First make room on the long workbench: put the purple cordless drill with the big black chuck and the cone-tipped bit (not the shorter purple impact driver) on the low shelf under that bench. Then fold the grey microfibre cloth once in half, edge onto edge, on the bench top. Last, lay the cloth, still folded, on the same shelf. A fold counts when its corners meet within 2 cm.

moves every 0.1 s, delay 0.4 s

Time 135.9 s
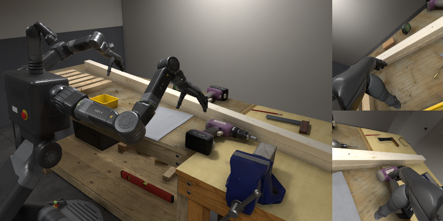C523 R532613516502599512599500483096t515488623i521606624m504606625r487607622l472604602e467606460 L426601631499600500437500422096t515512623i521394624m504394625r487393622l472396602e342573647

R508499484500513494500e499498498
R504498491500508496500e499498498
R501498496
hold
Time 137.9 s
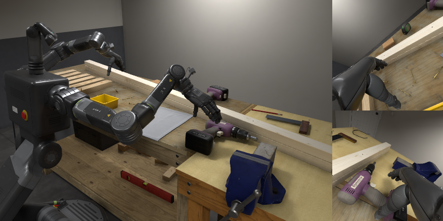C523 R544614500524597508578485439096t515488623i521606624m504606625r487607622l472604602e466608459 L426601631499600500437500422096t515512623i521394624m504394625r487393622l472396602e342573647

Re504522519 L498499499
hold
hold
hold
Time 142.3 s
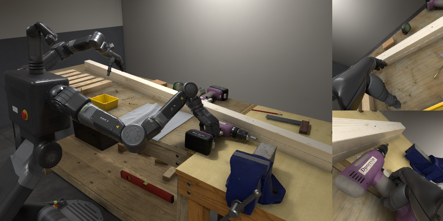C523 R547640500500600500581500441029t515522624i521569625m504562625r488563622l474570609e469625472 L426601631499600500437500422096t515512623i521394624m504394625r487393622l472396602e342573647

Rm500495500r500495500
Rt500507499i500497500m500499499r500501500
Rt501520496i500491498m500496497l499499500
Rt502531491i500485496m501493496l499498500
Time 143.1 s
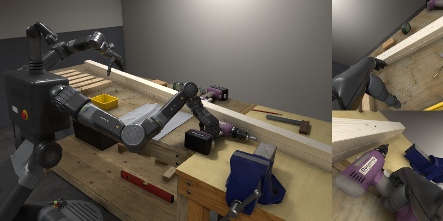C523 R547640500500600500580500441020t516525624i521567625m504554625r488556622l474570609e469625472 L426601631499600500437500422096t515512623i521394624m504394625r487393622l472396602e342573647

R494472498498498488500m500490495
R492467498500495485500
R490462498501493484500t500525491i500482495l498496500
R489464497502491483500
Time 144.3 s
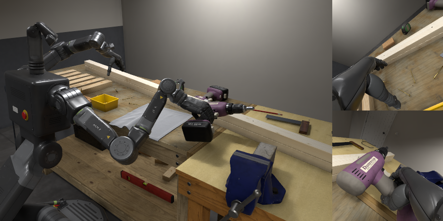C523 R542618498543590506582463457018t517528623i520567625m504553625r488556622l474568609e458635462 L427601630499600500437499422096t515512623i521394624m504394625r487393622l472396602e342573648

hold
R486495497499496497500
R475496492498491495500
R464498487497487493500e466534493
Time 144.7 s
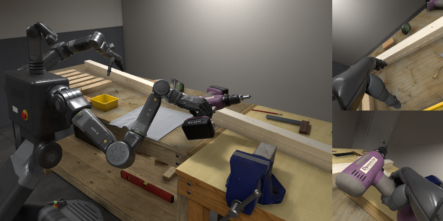C523 R542615497549587508581458459018t515527623i521566625m504553625r488556622l474568609e456636461 L427601631499600500437499422096t515512623i521394624m504394625r487393622l472396602e342573648

R459499484497484491500e458536492
R456500482497483491500e453535492
R455500482496483492500e451531492
R454500482496482492500e450526494
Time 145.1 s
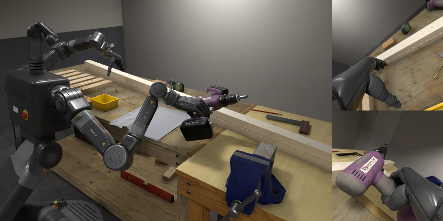C523 R536616495551585510583454467018t515527623i521566625m504553625r488556622l474568609e449645460 L427601631499600500437499422096t515512623i521394624m504394625r487393622l472396602e342573648

R454501482497482492500e449522495
R455502482497482493500e450517494
R455503482497482494500t501528491i500486496m501493497
R456505482497481495500
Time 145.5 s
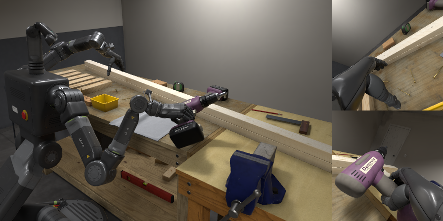C523 R519618488557580518582444490018t515527623i521566625m504553625r488556622l474568609e429657457 L426601630499600500437500422096t515512623i521394624m504394625r487393622l472396602e342573648

R457507481497481495500
R458510482497481496500
R460514483498481497500
R463518484498480497500
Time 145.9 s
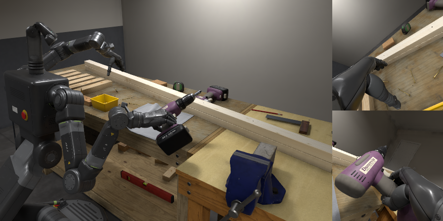C523 R503621482558577527577438511018t515527623i521566625m504553625r488556622l474569609e413662456 L426601630499600500437499422096t515512623i521394624m504394625r487393622l472396602e342573648

R465520485498480497500
R467522488497480498500
R468525489497480498500
R469528491497480498500
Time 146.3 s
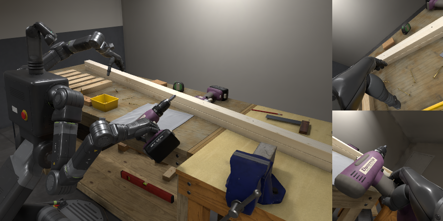C523 R484628474553576538566435537018t515526623i521565625m505553625r488556622l475569609e393665458 L426601630499600500437500422096t515512623i521394624m504394625r487393622l472396602e342573647

R471531493497481499500
R473534496497481500500
R475538500496480500500e488497499
R479542506495481501500t502529491l497496500e480490491
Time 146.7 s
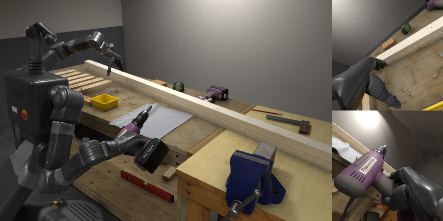C523 R470640469544577547551436557018t515526623i521565625m505553625r488556622l475569609e386665460 L426601630499600500437500422096t515512623i521394624m504394625r487393622l472396602e342573647

R483544512494483502500e475483485
R487544517494486503500t503530490i499487496m500492496l498498500e480484486
R491542522494488503500e488487489
R495542527494490503500e496496496
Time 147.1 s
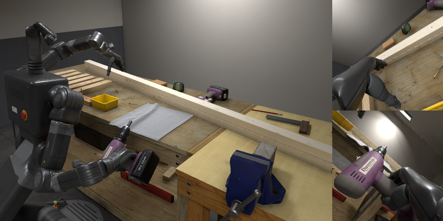C523 R460657468532580551532440573018t515526623i521565625m505553625r488556622l475569609e380664460 L426601630500600500437500422096t515512623i521394624m504394625r487393622l472396602e342573647

R498541529494491504500e504504503
R499540531495491504500e509509508
R500537532495492504500e511510509
R501530528495494504500e510509508
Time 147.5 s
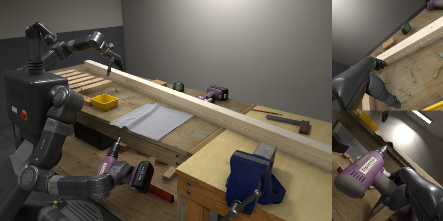C523 R455677476519585548518449584018t516527623i520565625m504553625r488556622l475569609e374659456 L426601630500600500437500422096t515512623i521394624m504394625r487393622l472396602e342573647

R500521521496495503500e510507506
R500509511e506503503
Re503501500
hold
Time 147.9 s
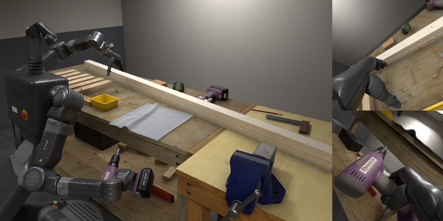C523 R455695487510590543511456589018t516527623i520566625m504553625r488556622l475569609e377663460 L426601630500600500437500422096t515512623i521394624m504394625r487393622l472396602e342573647

R499494500501500501500
R499494500
hold
hold
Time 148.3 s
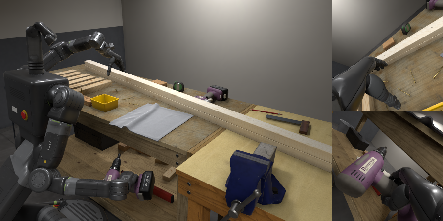C523 R455702493506592540508460591018t516527623i520566625m504553625r488556622l475569609e379665462 L426601630499600500437500422096t515512623i521394624m504394625r487393622l472396602e342573647

R499496500 L499498501
R499500500e500499493 Le502502500
R499504500e500501491 L498498500e503504500
R499507499e500506493 Le504507501
R499509500e501509495 Le504507501
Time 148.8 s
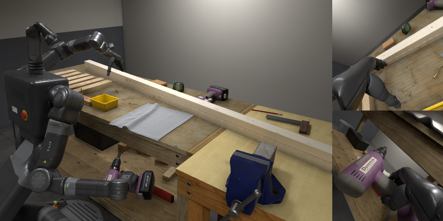C523 R455702492505592540508460591018t516527623i520566625m504553625r488556622l475569609e379665461 L426601630499600500437500422096t515512623i521394624m504394625r487393622l472396602e342573647

R499511499501500501500e501511496 L499498501e506509501
R499513499e501513497 Le507510501
R499514499e501515498 Le507512501
R499515500e501515498 Le508512501
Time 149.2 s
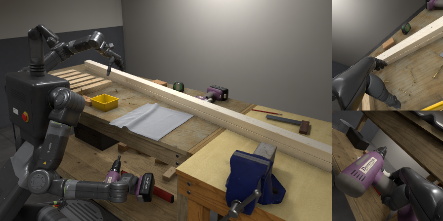C523 R455707492505592539508460591018t516527623i520566625m504553625r488556622l475569609e379667459 L426601630499600500437500422096t515512623i521394624m504394625r487393622l472396602e344576648

R500515500e501516499 Le508512501
R499515500e501516500 Le508512501
R499514500e501515500 Le508512501
R499512500502500501500e501514500 L499499501e507510500
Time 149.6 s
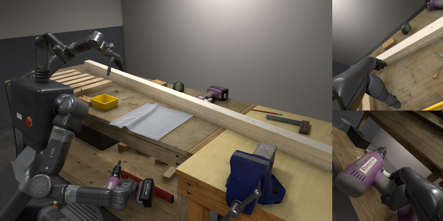C523 R455715492505592539508460591018t516527623i520566625m504553625r488556622l475569609e379673459 L426601630500600500437500422096t515512623i521394624m504394625r487393622l472396602e346581649

R500509500e501512500 Le506509500
R500506500e501509500 L498500500e506508500
R499503500e500506500 L498500500e504506500
R499499499501500500500e500505501 Le503504500
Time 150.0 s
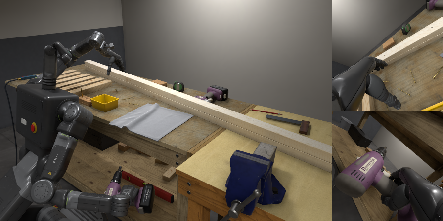C523 R455723492505592540508460591018t516527623i520566625m504553625r488556622l475569609e380680459 L426600630500600500437500422096t515512623i521394624m504394625r487393622l472396602e349586649

Re500502500
hold
R499495500
hold
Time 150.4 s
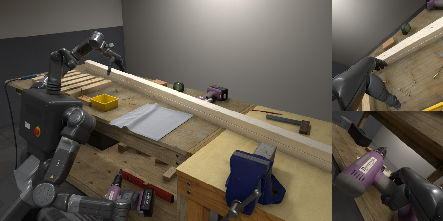C523 R455728493505592540508460591018t516527623i520566625m504553625r488556622l475569609e380684460 L426601630499600500437500422096t515512623i521394624m504394625r487393622l472396602e351588649

hold
R501504508500500500500
R503515517498499500500
R506525527496498501500
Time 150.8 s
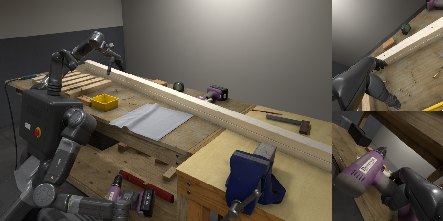C523 R455728493505591540508460591018t516527623i520566625m504553625r488556622l475569609e380684460 L426601630499600500437500422096t515512623i521394624m504394625r487393622l472396602e351588649

R509530533496498501500e516511505
R510532536496498501500e522504495
R510533535495499501500e525502494
R512531534495499501500e525510505
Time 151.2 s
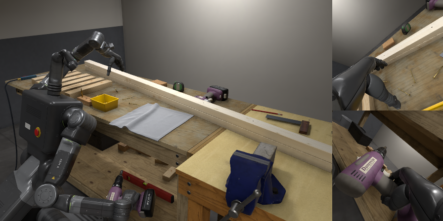C523 R456734497504593538507462592018t516527623i520566625m504553625r488556622l475569609e382687462 L426601630499600500437500422096t515512623i521394624m504394625r487393622l472396602e351589649

R514530534496499500500e525517515
R516530534496499500500
R517529534496499500500
R518529535495499500500
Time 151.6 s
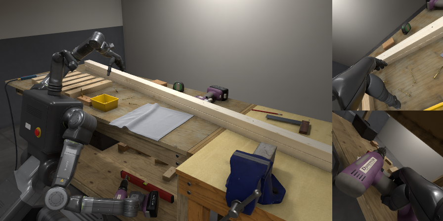C523 R461750512502595530506470595018t516527623i520566625m504553625r488556622l475569609e392691463 L427601630499600500437500422096t515512623i521394624m504394625r487393622l472396602e351588649

R517529534495499500500
R518529535495499500500
R517527533495499500500
R514522526497499500500
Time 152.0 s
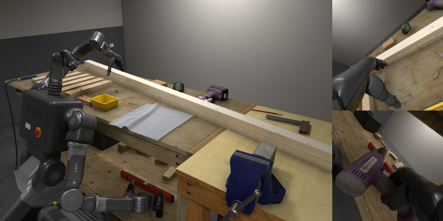C523 R468766527501597523504477597017t516528623i520567625m504553625r488556622l475569609e404699472 L427601631499600500437500422096t515512623i521394624m504394625r487393622l472396602e351589649

R509516516498500500500
R504512508
R501509503
R500508501
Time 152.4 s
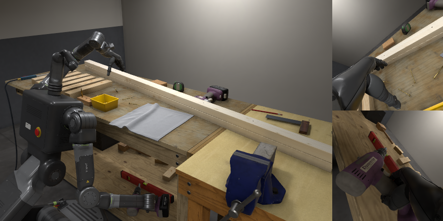C523 R476781541500599514502486599017t517529623i520567625m504553625r488556622l475569609e416704485 L427601631499600500437500422096t515512623i521394624m504394625r487393622l472396602e351588649

R501508501
R501506501
R500503501
R500498501
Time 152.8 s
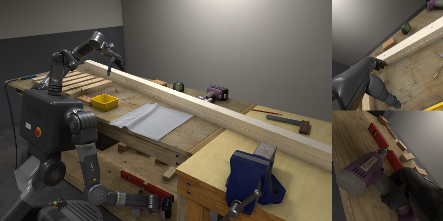C523 R478788544500599512502488599016t517530623i520568625m504553625r488556622l475569609e419705490 L426601630499600500437500422096t515512623i521394624m504394625r487393622l472396602e351588649

R499496500
hold
hold
hold
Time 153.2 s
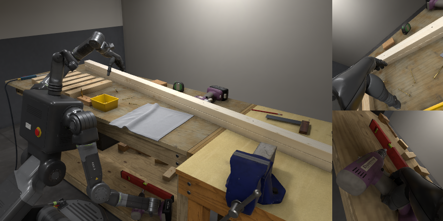C523 R478793544500599512502488599016t518530623i520567625m504553625r488556622l474569609e421706492 L426601631499600500437500422096t515512623i521394624m504394625r487393622l472396602e351588649

hold
R501495500
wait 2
R500494499
hold
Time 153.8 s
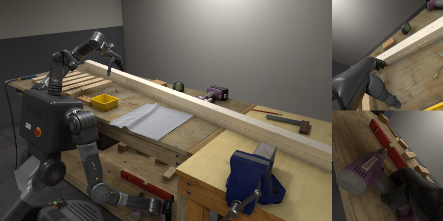C523 R478793544500599513502487599016t518530623i520567625m504553625r488556622l474569609e421706493 L426601631499600500437500422096t515512623i521394624m504394625r487393622l472396602e351588649

R500498500500500499500t500520494i500488497m501494497l499499500
Rt500507498i500496499m500498499
Rt500499500i500501500m500501500l500501500
Rt500499500i500501500m500501500r500502500l500502500
Rt500499500i500501500m500501500r500503500l500503500
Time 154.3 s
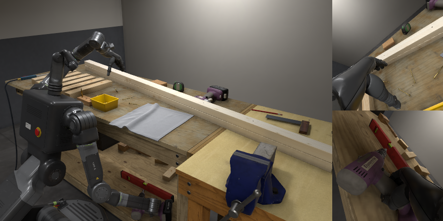C523 R478793544500599513502487599016t518530623i520567625m504553625r488556622l474569609e421706493 L426601631499600500437500422096t515512623i521394624m504394625r487393622l472396602e351588649

R499498499t499499500i500502500m500502500r500504500l500503500
Rt499495500i500505500m500507500r500504500l500506500
Rt497487501i501512500m500515500r500515500l500509500
Rt497479501i501516500m500525499r500520500l499514500
